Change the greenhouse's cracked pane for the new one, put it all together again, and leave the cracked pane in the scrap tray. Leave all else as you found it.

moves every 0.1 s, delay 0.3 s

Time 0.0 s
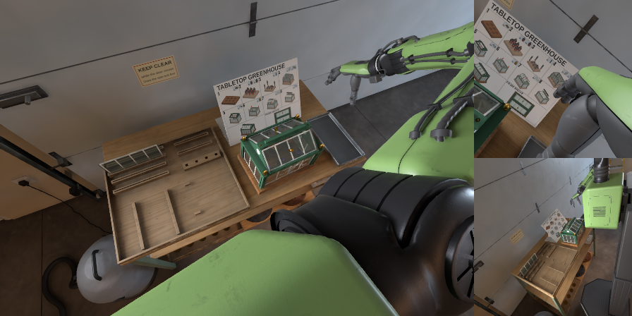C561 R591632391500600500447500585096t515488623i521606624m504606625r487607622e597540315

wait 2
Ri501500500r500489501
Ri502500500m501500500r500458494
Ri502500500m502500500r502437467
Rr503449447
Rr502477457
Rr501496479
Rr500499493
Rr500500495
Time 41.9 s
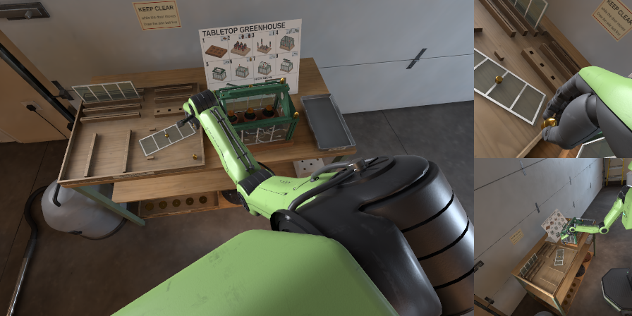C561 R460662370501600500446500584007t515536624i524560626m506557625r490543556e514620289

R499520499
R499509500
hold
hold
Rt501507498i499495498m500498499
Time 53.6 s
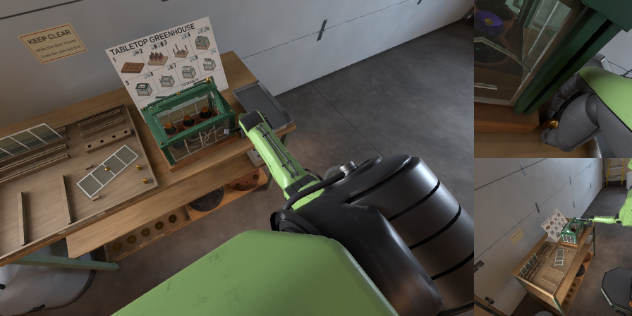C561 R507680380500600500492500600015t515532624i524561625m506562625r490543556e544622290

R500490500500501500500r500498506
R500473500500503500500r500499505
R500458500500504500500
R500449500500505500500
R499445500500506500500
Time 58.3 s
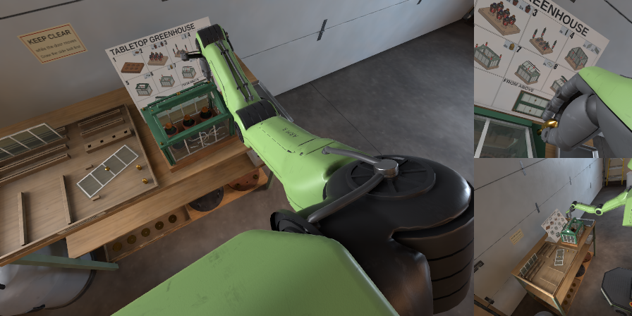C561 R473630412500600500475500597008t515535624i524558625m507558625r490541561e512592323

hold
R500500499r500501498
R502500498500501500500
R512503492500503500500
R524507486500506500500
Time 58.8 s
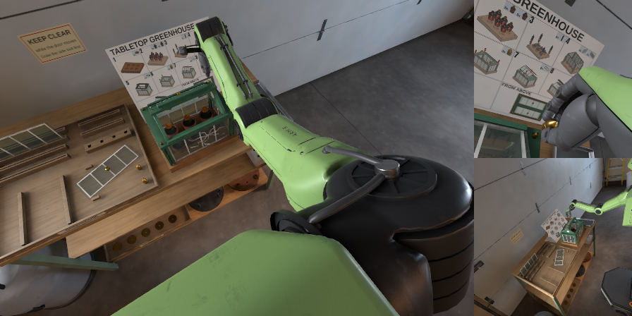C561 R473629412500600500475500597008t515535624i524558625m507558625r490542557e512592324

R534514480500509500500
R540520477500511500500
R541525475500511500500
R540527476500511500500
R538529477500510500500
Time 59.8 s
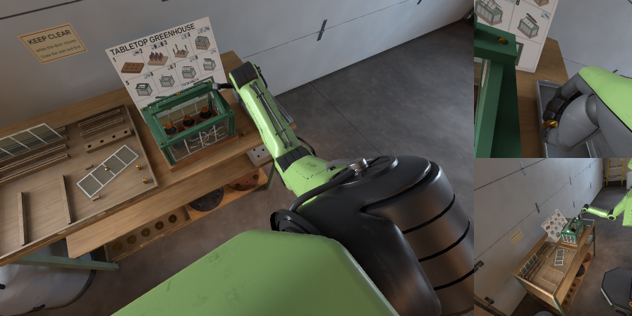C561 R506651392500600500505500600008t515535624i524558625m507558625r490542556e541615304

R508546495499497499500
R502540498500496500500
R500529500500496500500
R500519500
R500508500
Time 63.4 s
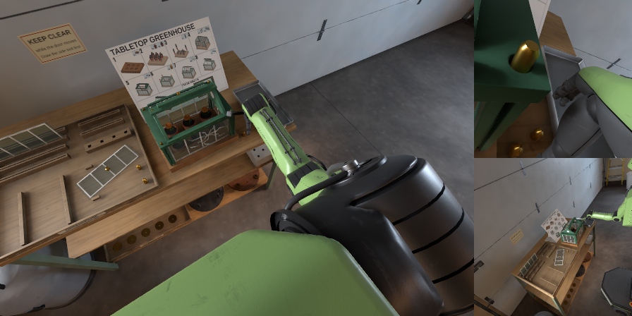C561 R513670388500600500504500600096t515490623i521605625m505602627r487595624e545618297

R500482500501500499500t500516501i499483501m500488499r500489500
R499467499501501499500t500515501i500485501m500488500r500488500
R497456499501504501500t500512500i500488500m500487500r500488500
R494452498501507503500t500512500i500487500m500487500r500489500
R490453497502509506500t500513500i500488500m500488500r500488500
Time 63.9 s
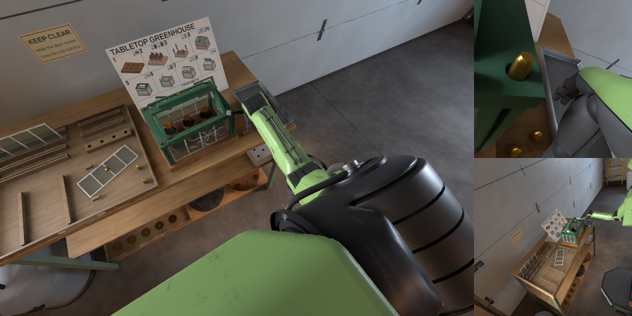C561 R513667388501600501504499600087t515497624i521596625m504601625r487601622e546618297

R488458497502512509500t500512500i500488500m500488500r500488500
R487466497501513511500t500510500i500488500m500488500r500488500
R487474496501513512500t500509500i500488500m500488500r500488500
R487481496501513512500t500509500i500495500m500488500r500488500
R487484496501512512500t500503500i500496500m500495500r500495500
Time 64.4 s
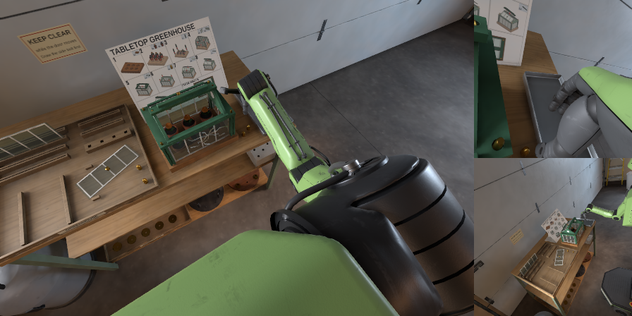C561 R508641387491599505521497598044t515518625i521575625m504579625r487580622e546616301

R487488496500512512500t500503500m500496500r500495500
R486490496500512513500t500503499i500496499m500499500
R486491496500512513500t501512497i500493498m500496499
R487492496500512513500t500504499i500498500m500499500
R487492496500512513500t500508498i500497499m500498499
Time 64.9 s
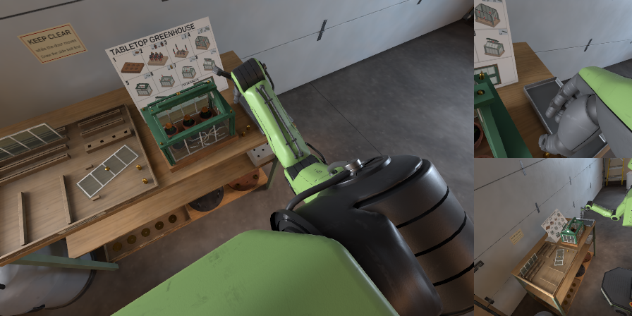C561 R500632385470595510543504590024t515526625i521565625m504566625r487567622e543616301

R487493495500512513500t499495502i500504501m500501501
R487493495499512513500i500504501
R487494496499511513500
R487494496499511513500
R487496496499511513500t500499500
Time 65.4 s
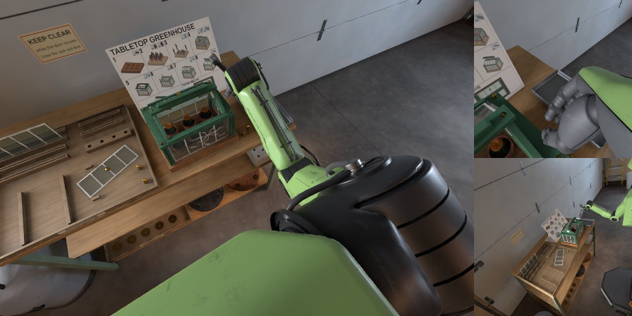C561 R493627383451585519559517579015t515533624i521562625m504565625r488565622e539617300

R489500496498509511500
R492503497499506508500
R496503499499503504500
hold
R500499500500500500500
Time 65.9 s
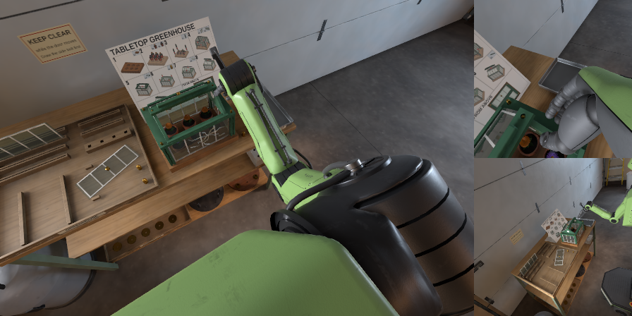C561 R486625381438573527568533566021t515529625i521565626m504565626r488565622e536619297

hold
R499501501
R497506505
R494510510500499500500
R493513512500499500500
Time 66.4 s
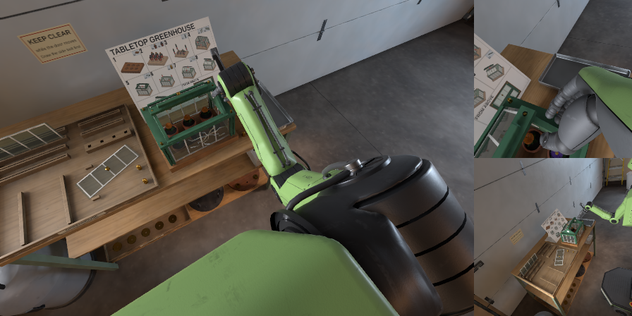C561 R486626382437572528568534565021t515529625i521565626m504565626r488565622e535619297

R493513512500499501500
R493512511
R495510509500499500500
R497506505
hold
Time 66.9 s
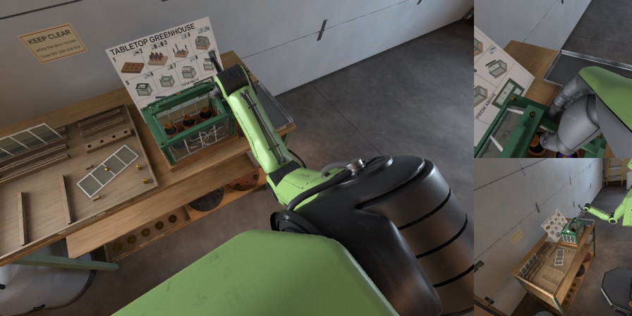C561 R482631387436572527567535566021t515529625i521565626m504565626r488565622e533618298

R500500500
hold
Rt500506500i500494500m500494500r500494500
hold
Rt500506500i500494500m500494500r500494500
Rt500505500i500494500m500499500r500494500
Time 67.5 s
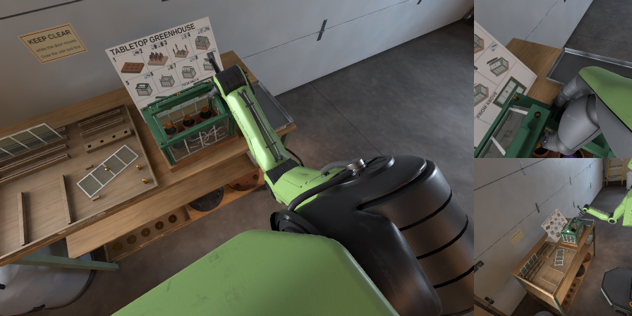C561 R481633389435572526566535566021t515529625i521565626m504565626r487565622e531618299

Rt500502499i500498499m500498499r500494500
Rt501513495i500493497m500495497r500497499
Rt503524490i499488494m500493496r501495498
Rt504530487i499486494m500492497r501494498
Rt504528488r501495498
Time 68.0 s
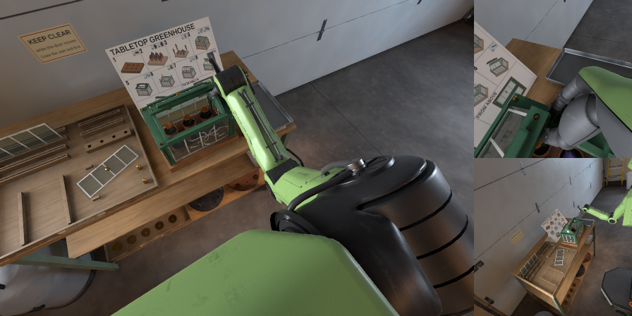C561 R481634389436572526566535566010t515533625i521558625m504559625r487557623e532618299

Rm501492497r501494498
hold
hold
hold
hold
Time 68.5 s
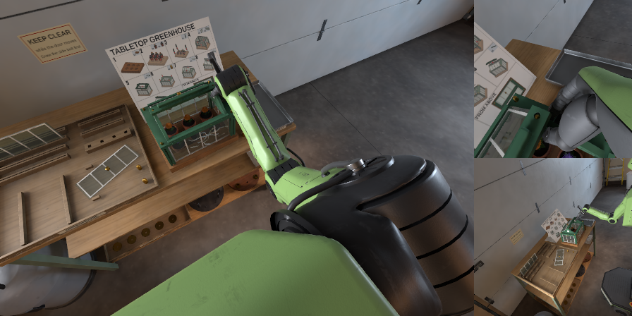C561 R482634389436572526566534567007t515535624i521557625m504559625r488557622e532618299

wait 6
R496500498
R494500498
R494500497499500501500
hold
R496500498500500501500
Rr500493497
hold
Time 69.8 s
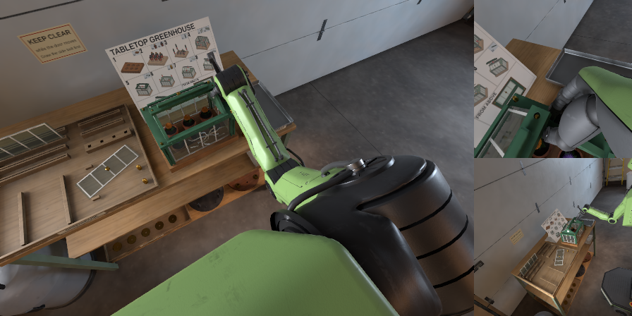C561 R482634388436572526566535566007t515535624i521557625m504559625r488557622e532618299

Rt505527489
hold
hold
hold
hold
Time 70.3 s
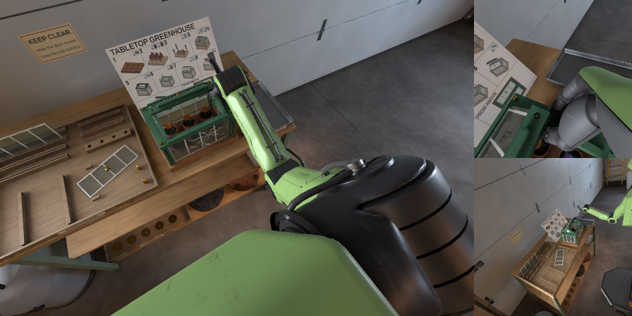C561 R481634388436572526566535567007t515535624i521557625m504558625r487557622e532618299

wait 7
R495500498
hold
hold
hold
R496496498501501503500
R496491498503501504500
R496485498
R496481498501500501500
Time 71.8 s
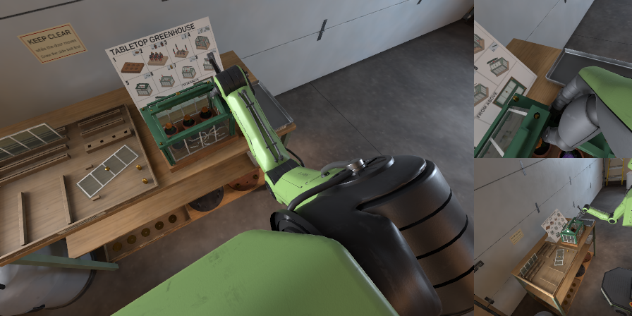C561 R481633388435572526566535567007t515535624i521557625m504559625r487557622e532618299

R496476499
R497478498
R497485498500500501500
hold
R497499499
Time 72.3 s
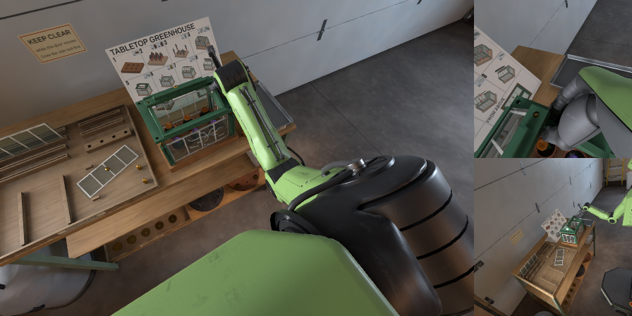C561 R481624388434570529566534567007t516535624i521557625m504558625r487557622e532617301

hold
hold
hold
R497490498
R497482498500501502500
R497484499
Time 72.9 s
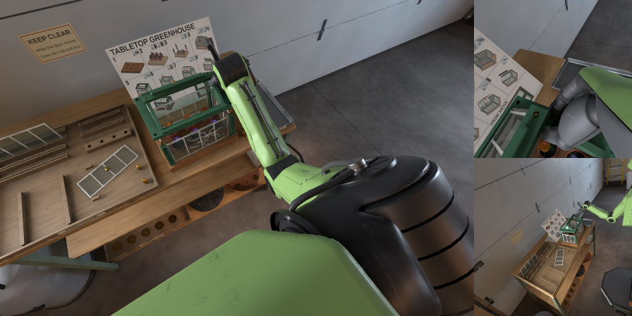C561 R481622388435570529566533567007t516535624i521557625m504558625r487556622e531616302

hold
hold
hold
hold
hold
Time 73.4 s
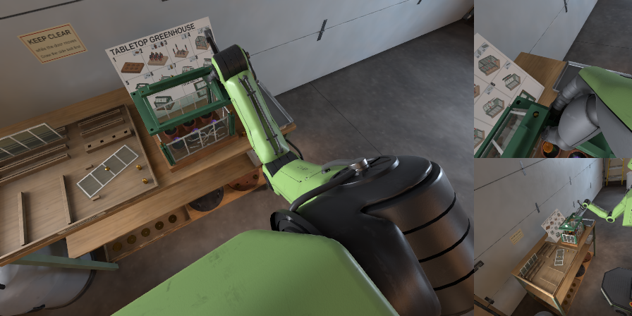C561 R481617388434569530566534567007t516536624i521557625m504558625r487556622e530615303

B500500507
B500500521
B500500537
R495499498499499501500 B500500549
B500500560
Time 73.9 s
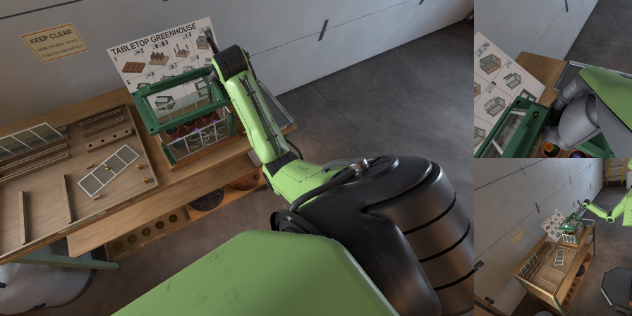C561 R481617388434569530566534567007t516536624i521557625m504558625r487556622e531615303

B500500568
R497499499 B500500573
B500500574
B500500572
B500500568
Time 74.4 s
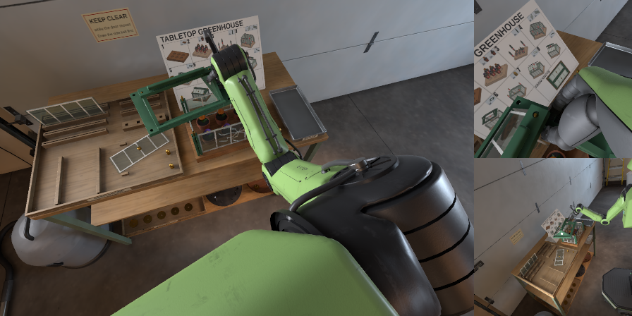C561 R481617388435570530566534567007t516536624i521557625m504558625r487556622e532615303

B500500560
B500500549
R499499498500500502500 B500500536
B500500522
hold
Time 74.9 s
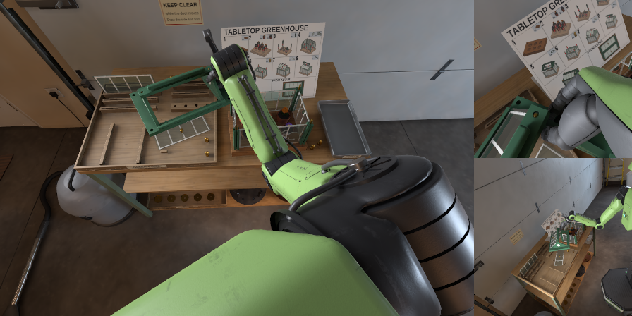C561 R481617388435570530566534567007t516536624i521557625m504558625r487556622e530615304

R499500499
hold
hold
hold
R492510502501496501500
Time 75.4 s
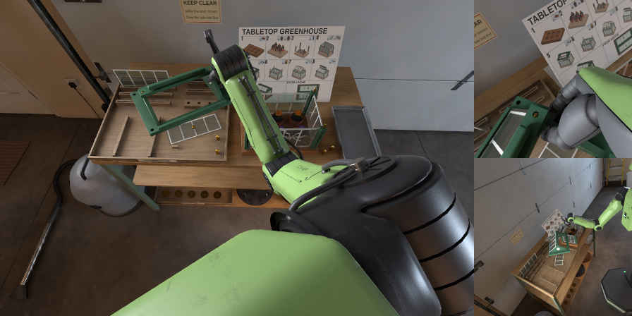C561 R481617388435569530566533567007t516536624i521557625m504558625r487556622e530615303

R484521505502492500500
R479531506502490500500
R477535506502491500500
R477538505502491500500
R478537505503491500500
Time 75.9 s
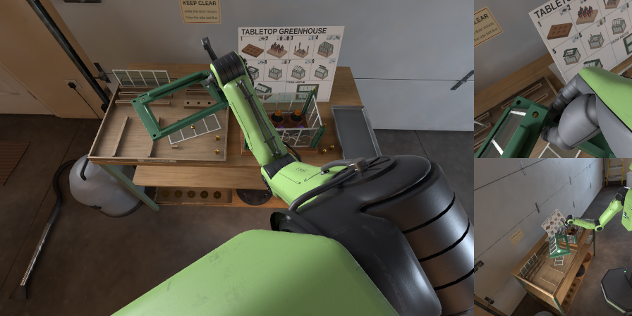C561 R476625390433570526561530573006t516536624i521557625m504558625r487556622e528616301

R479538504503491500500
R479538504503492500500
R480538504502492500500
R482537504502494500500
R489534502501496501500
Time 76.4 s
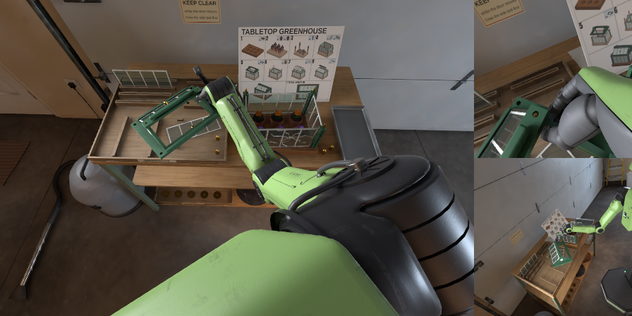C561 R467644393431570520550526583007t516536624i521557625m504558625r487556622e524617299

R495529500
R498521499
R498515498
R498507498499500501500
R498502499
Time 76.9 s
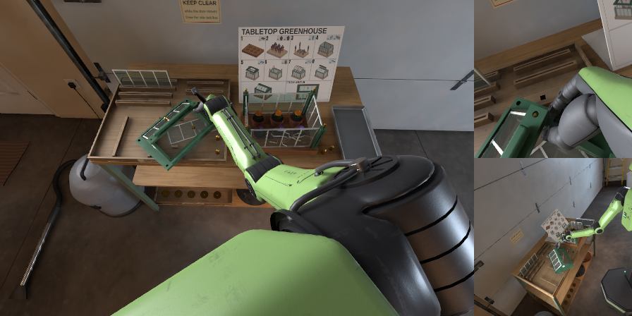C561 R461663395431570517544523587006t516536624i521557625m504558625r487556622e519616300

R499500499
hold
hold
hold
R500499499499500500500
R501499500
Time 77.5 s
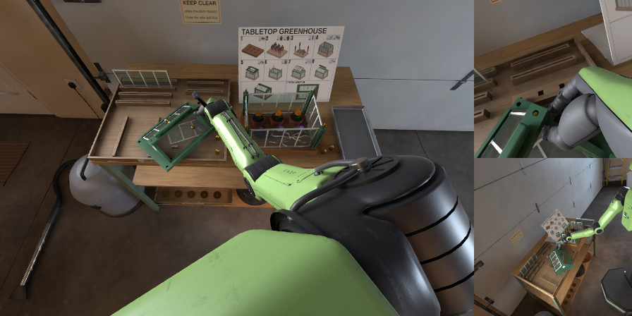C561 R461665395431570516544523587006t516536624i521557625m504557625r487556621e519615300

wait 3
R499500499500500500500t502515495i500493497m500496498r500497499
Rt500501500i500499500m500499500r500499500
Rt500499500i500501500m500501500r500501500
R498500499t500498500i500503500m500503500r500503500
Rt500497500i500504500m500504500r500504500
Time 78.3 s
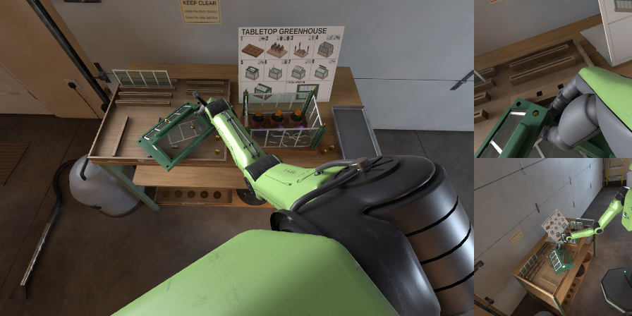C561 R462665395431571516544523587007t516535624i521557625m504557625r487556622e519615300

Rt500495499i500506500m500506500r500508500
Ri500505500
Rt499497500i500503500r501505500
hold
hold
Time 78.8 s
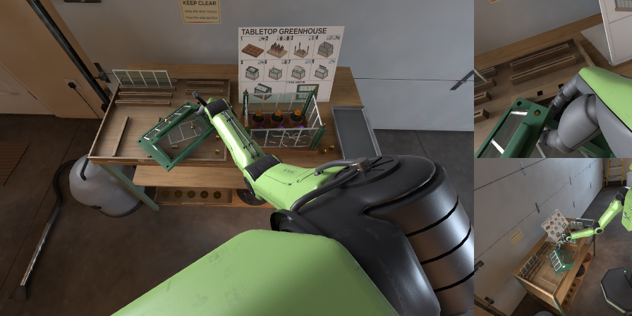C561 R461665395431571516544523587017t516530624i521563625m504563625r487562622e519615300

R503496497
R508489492
R513483488501501499500
R515481487
R511485489
